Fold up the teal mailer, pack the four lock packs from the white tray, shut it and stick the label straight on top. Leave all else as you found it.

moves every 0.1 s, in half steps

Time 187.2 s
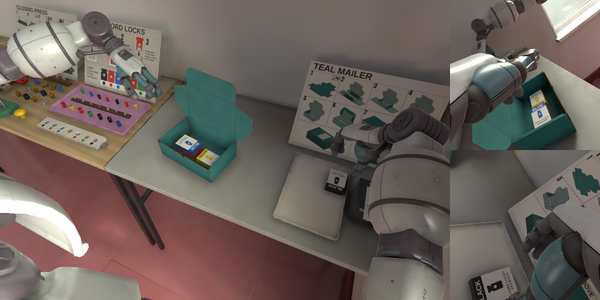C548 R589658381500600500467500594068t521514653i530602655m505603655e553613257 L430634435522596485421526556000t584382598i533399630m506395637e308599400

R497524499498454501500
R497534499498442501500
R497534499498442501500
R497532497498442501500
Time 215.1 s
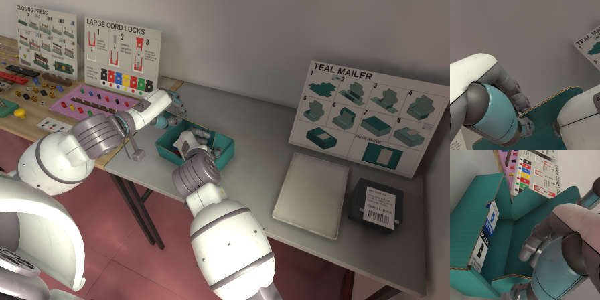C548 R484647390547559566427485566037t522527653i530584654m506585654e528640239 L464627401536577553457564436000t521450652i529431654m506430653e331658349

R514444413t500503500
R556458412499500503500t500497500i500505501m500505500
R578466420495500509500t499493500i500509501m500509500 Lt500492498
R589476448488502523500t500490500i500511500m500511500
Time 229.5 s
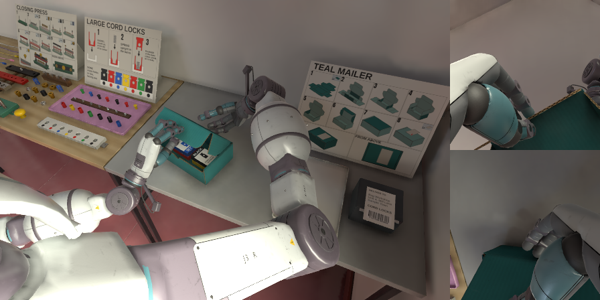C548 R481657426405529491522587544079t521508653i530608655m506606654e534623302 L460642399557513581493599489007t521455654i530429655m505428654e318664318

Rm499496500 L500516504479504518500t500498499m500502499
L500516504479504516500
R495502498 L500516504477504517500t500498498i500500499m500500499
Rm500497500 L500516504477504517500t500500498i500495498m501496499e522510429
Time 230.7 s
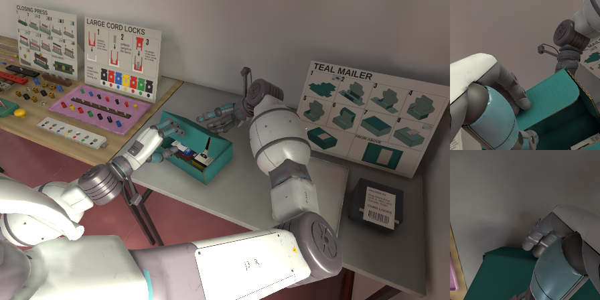C548 R480657425405531494525584548079t521508653i530608655m506607654e535624299 L458649396550559564464581453041t521470653i529410654m506408654e315664312

R492504492507502497500m499499501 L496516495482500514500t500510501i500488500m500486500e489490549
Lt500507500i500491500m500490500
Rm499499500
R497504497498500501500 Li500499500m500498501
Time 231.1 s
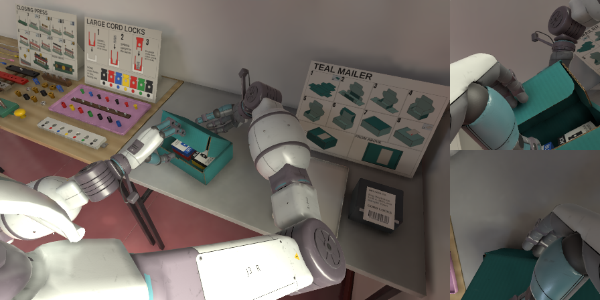C548 R480657424406533496527582551080t521508653i530608655m506608655e535624297 L457651395546566559460575448063t521480653i529397654m506395654e314663317

Li500502500m500500501
Li500503501m499502501
Li500505501m499503501
Li500505501m499504501
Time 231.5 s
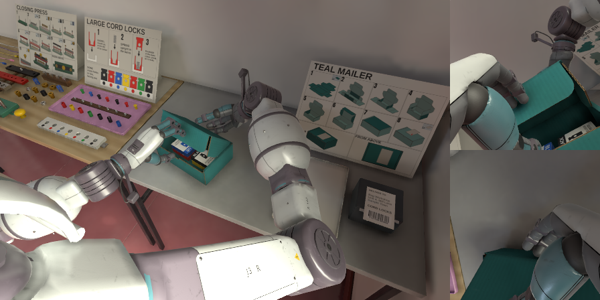C548 R480657424406534497527581551080t521508653i530608655m506608655e535624296 L457651395546566559460575448062t521480653i529400654m506396654e314663317

Lm500504501
Lm500503501
R497504497500500500500 L501508502m500503501
R493504494505502498500 L497518497497500503500
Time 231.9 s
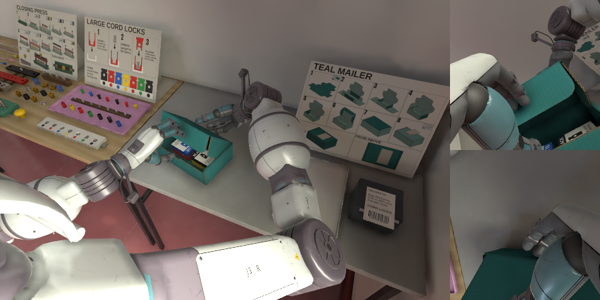C548 R480657424406534497527581551080t521508653i530608655m506608655e535624296 L457651395546566559460575448058t521480653i529404655m506400655e314663317

R491506489513502494500m500499500 L492526491495498504500m500502500
R489508485518502490500 L491530489493498505500i501500500
R489508485521504489500 L491532489
R489508485523504488500 L491534489495500504500
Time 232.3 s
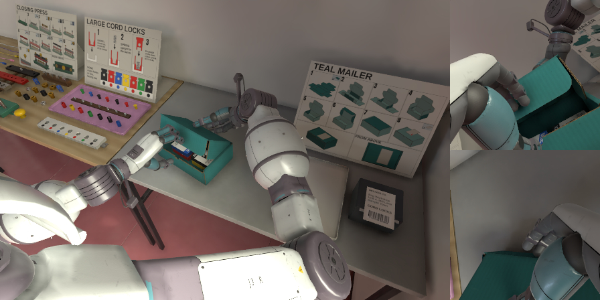C548 R478658423408540503534573560080t522508653i530608655m506608655e536627290 L456656393544569558458573445057t521480653i530405655m506402655e312662314

R489510485523504488500e507508456 L491534489495500504500i500499500
R488512488523502488500t498500500 L494534492e488496492
R491514489523502488500m499498500 L494536492
R490516487521502489500 L494538492i500498500
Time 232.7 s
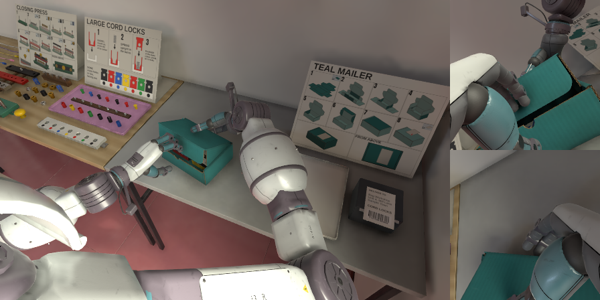C548 R477660421412546512541559570080t523507653i530608655m506608654e537628282 L454663391543571556457571444056t521480653i530405655m506403654e310662311

R491512489519502489500t497501500 L495530493
Rm500499500 L497518497m500498500
Rt496500499 Li500498500
Rt495500499 L502500504i500497500m501497500
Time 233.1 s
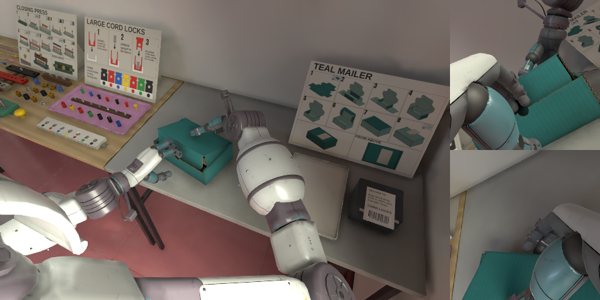C548 R476661420415549517544551574079t523509654i530608655m505608654e537630278 L453667389543571556457571444056t521480653i530405655m506404654e309662307

hold
Rt495500500
Lt500499500i500499500m500498500
Rt495500500 L490490493498502501500t500496500i500503500m500503500
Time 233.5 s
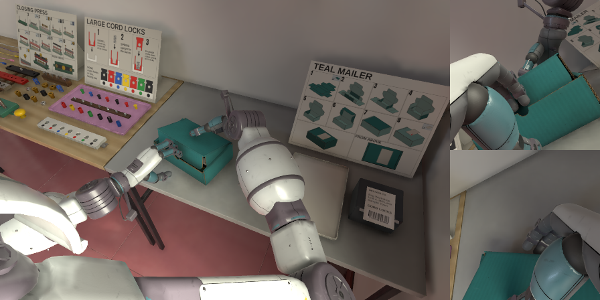C548 R476661420414549517544551574080t523508653i530608655m505608654e537630278 L453667389543571556457571444056t521480653i530405654m506403654e309662307

L475478478497506503500t500493500i500507500m500507500
R497508497505500496500t494500500m500499500 L463470481493512510500t500490500i500509500m500510500
R497512497511500491500t496501500 L462466497489520516500t500489500i500511500m500511500
R497514497517500488500t498501500 L465466515486526519500t500501500i499500500m500499500
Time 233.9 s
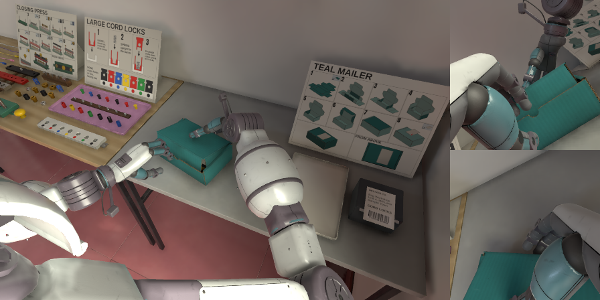C548 R476662420416551519546546576081t521507653i530608655m505607654e537631277 L446661387543576548447565445033t521469653i530416654m506415654e299656317

R497514497520500487500t500507500i500496500m500498500 L468468523486528519500t501490498i500507499m500503500
R496514495521500489500t501517500i500490500m500495500 L471470524485528520500t500499500i500502500
R497514493519500489500t501527498i500485499m500492499 L472468525485528520500t500497500i500504500
R498510495518500490500t498499500i500502500m500501500 L470468526485528520500t500499501m500504501
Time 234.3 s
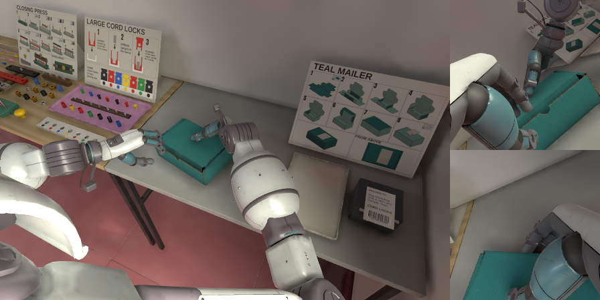C548 R476664419420554525548534581061t524519653i530599655m506603654e536633272 L441656390540585535431553451029t522466653i530418654m506416654e287639346

R496510495515500489500t497494500i500503500m500499500 L470470526483528521500t501489497i500507498m500503499
R496510495516500491500t496486500i500507500m500503500 L470470526483528521500t500501500i500499500m499500500
R496510495516500491500t495490499i500503500 L473470527485528520500t500501500i500499500m500501499
R498508496512500493500t495492499i500502500 L473470527485528520500t500490498i500505499m500505499
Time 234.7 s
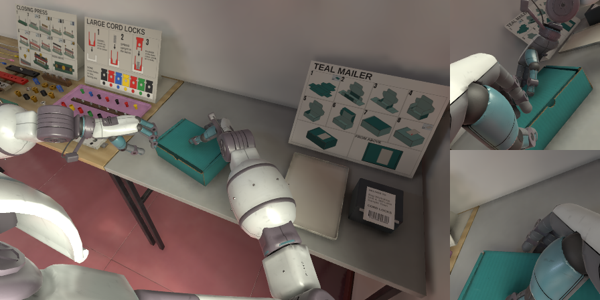C548 R475665419423556532550521584075t524510653i530605655m505605654e534635268 L434650395531593518415536462024t522463652i530420654m506419654e280617367

Rt494495499 L473468527485528520500t502476492i500515495m500509497
L480476520487522515500t499504501i500498501m500499501
Rt492498500 L491488510m500496502
Rt492499500 L499496503
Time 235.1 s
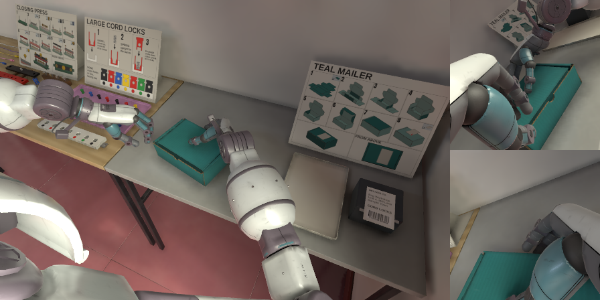C548 R475665419424556532550520584077t525507653i530605655m505605654e534635267 L430647397525597508408526471017t521459652i530422654m506421654e278602377

Rt491500500
Rt491501499
Rt490501499
hold
Rt489502499 L501502502
hold
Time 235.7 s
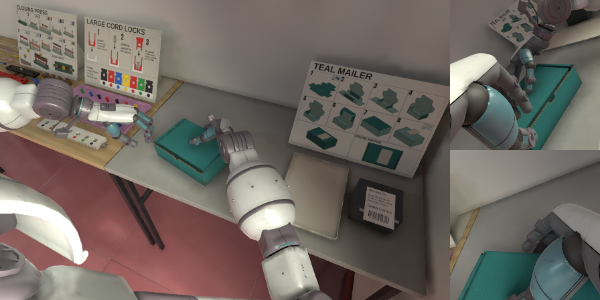C548 R475665419424556532550520584076t524508653i530605655m505605654e534635267 L430646397525597508408526471025t521465653i530420654m506420654e278602378

hold
Rt489503500
Rt488503500
Rt488504499
R505500498502498495500t488500499i500503500m500503500 L504498514e505492511
R520470496505490487500t487496499i500507500m500507500e534464503 L511490550e515488524
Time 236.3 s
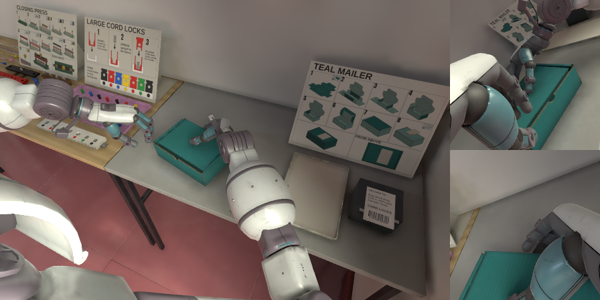C548 R475665419424556532550520584076t522509653i530606655m505606654e534635267 L430646398525597508408526471025t521465653i530420654m506420654e278602378

R538444492509478476500t488491499i500509500m500510501e558436503 L521482587e528484534
R548438481515466465500t495488499i500509500m500510500 L526476604
R545458467515458459500t507492500i500506500 L529482601499504503500t500497500i500502500m500502500
R543466459516454456500t510497501 L537488595501518506500t500495500i500504500m500505500
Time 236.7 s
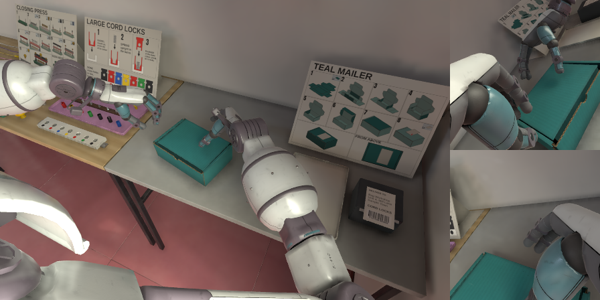C548 R484655415432569523535504594099t513498653i530617655m505617654e546622267 L435643417524597507408525472024t521464653i530420654m506420654e285599386

R541464460516454456500 L549490588504532509500i500504500m500505500
R543466459516454456500t504501500 L560498572503546512500t500496500i500505500m500505500
R541470460516454456500 L566504552502554514500t500496500i500505500m500504500
R543468459516454456500 L568506536503558516500
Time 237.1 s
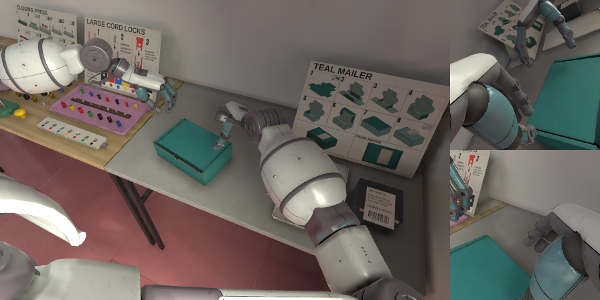C548 R492649406451586513502486599099t521498653i530618655m505618654e555608264 L446642431518598502402518500012t521458653i530426655m506426655e303597399

R540468456514454457500 L567506528505558515500t501495499i500503499m500502499
R540468456514456457500 L564508522505558515500t500501500i501500500m500501500
R538468457514456457500 L562510523503558516500t500499500i500501500m500501500
R540470456516454456500 L562512523503558516500t501490497i500507498m500504499
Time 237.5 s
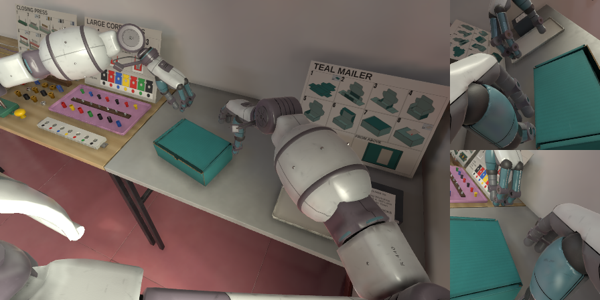C548 R500644399472595511471480594099t521498653i530618655m505618654e560597259 L457643436509600500407509536008t521456653i530428654m506428654e330597408

R535474461514460461500 L557510521503550516500t502480493i499513495m500507497
R522486475507476477500 L535506511502530510500t500502501i500498501m500499500
R507494490500490491500 L512500503502510505500
L496502502
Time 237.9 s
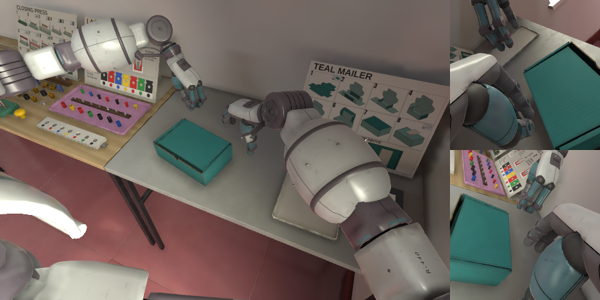C548 R507641392491598515447482583099t521498653i530618655m505618654e562592256 L467645439500600499421501561002t522452652i530430654m506430654e348595411

Lm500498501
Li500499500
Lt500501500
L502502499
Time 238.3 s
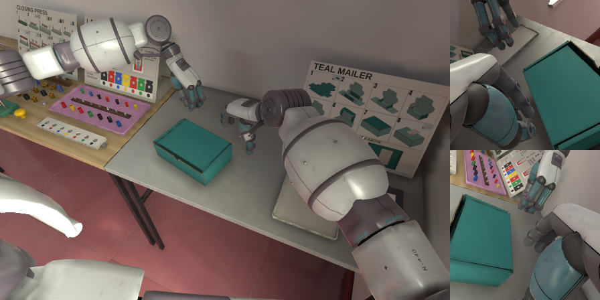C548 R507640392491599514447483583099t521498653i530618655m505618654e562592256 L466645439500600500420500561007t522455653i530428655m506428654e347595411

R504502498 L502502499
hold
hold
hold
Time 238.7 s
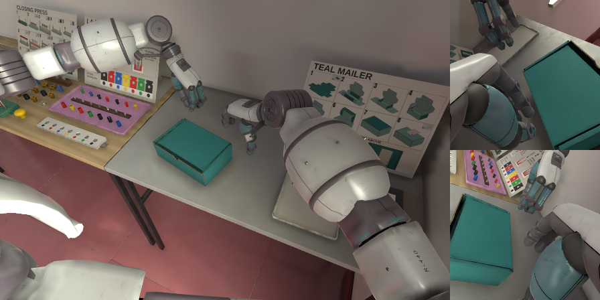C548 R507641392491599514447483583099t521498653i530618655m505618654e562592256 L466645439500600500420500561008t521456653i530428655m506428654e348595411

Rt500499500i499501500m500497500
Rt500496500i497505500m500477495
Rt500492500i494508499m501452476
Rt500490499i493509498m503445450
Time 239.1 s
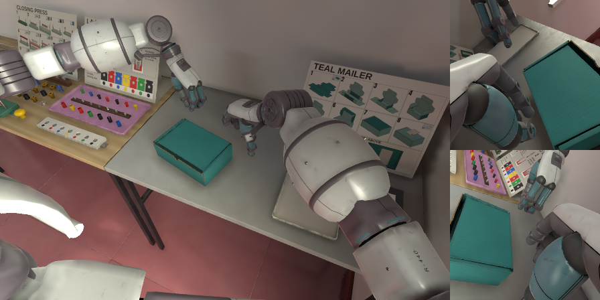C548 R507641392491599514447483583089t521492653i525625654m506578638e562592256 L466645439500600500420500561008t521456653i530428655m506428654e348595411

Rm503466451
Ri498503499m502487471
Rt501499500
Rm500498494
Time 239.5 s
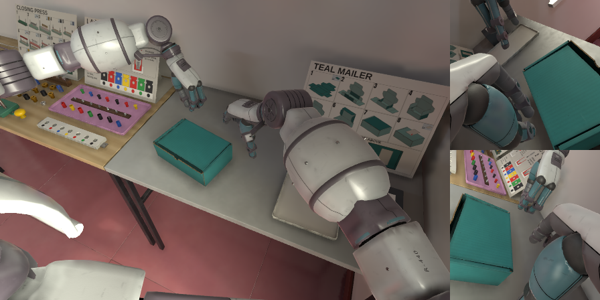C548 R507641392491599514447483583085t521486652i522629653m509555598e562592256 L466645439500600500420500561008t521456653i530428655m506428654e348595411

hold
hold
Rm500500499e497510499
Re488530497
